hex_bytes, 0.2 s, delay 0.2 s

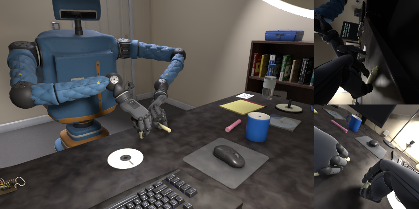R -60 378 759, 7 99 10, 81 0 -59, 15, tips 17 29 124, 25 59 125, 6 62 125, -13 40 67. L 19 389 834, 41 71 -58, 66 20 72, 4, tips 16 -31 123, 24 -57 125, 6 -44 72, -13 -40 64. Camera 407, 0 33 94, 100 1 0

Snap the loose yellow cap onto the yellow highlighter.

8127F772E800800800FA87FF8747E68077FC7EA8007C97E98008007DE77A7CB76F800800800FFF80983481A80D7CE81A8007FF7DD7FF7FF7E9
